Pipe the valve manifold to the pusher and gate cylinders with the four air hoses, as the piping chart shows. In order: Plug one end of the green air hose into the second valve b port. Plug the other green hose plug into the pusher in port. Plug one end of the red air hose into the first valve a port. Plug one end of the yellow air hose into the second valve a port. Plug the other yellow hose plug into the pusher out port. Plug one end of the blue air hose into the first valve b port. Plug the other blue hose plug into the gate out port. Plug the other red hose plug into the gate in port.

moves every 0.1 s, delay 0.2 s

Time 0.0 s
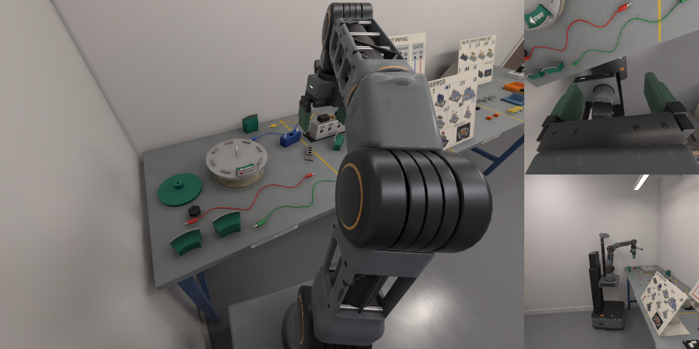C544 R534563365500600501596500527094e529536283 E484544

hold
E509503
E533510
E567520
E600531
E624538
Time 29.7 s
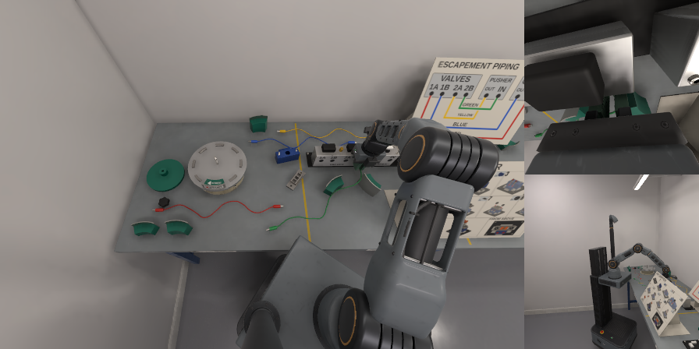C559 R593670363500600500600500501012e570568300 E535560

hold
R500500501
R500500502500500500513
hold
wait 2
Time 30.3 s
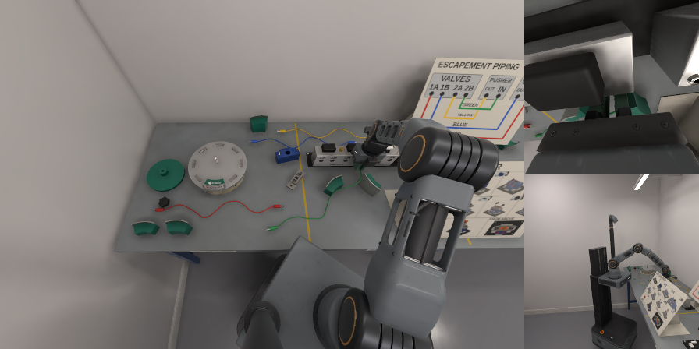C559 R593670363500600500600500501012e570568300 E535560

R500500502
hold
R500499500500500500513
R500493498
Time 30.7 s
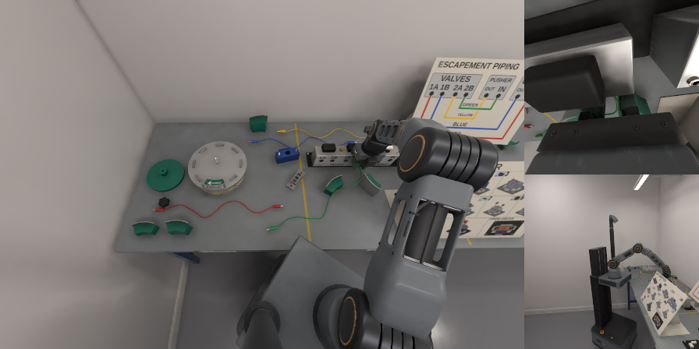C559 R593670363500600500600500501024e570568300 E535560

R500485497500500500507
R500477497
R501472498
R501475499
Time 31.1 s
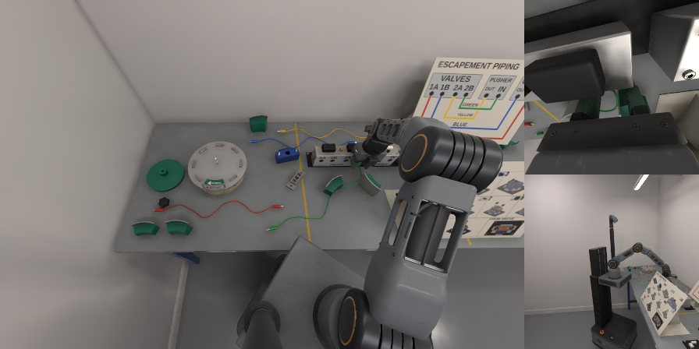C559 R593667362500600500600500501040e570566299 E535560

R500483499
R500492499
R500497500
hold
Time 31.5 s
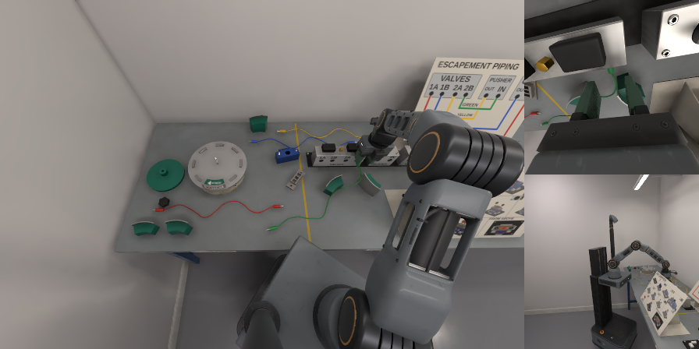C559 R593657362500600501600500501040e569561295 E535560

hold
R491501494
R481502486
R469504478
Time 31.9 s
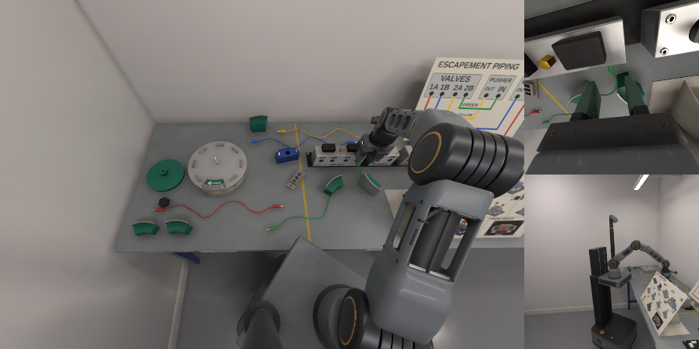C559 R593656362500600500600500501040e569560295 E535560

R461505472500497500500
R456505468500485500500
R455505468499471500500
R455505467499464500500
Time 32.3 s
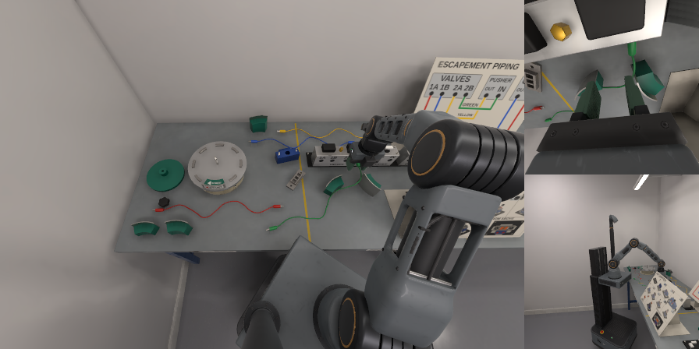C559 R581658353500600501600500503040e563554290 E535560

R454506466499462501500
R452506465500462501500
R451506465500463501500
R450507465500463500500
